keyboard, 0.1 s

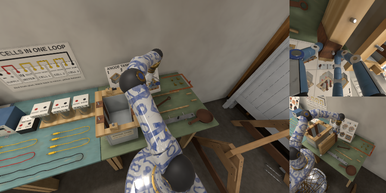R -21 574 593, -34 93 -11, -89 -36 -26, 25, tips 0 -48 147, 4 3 148, -7 4 147. Base. Camera 773, 0 74 67, 100 0 0

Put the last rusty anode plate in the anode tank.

> r9 s1 z2
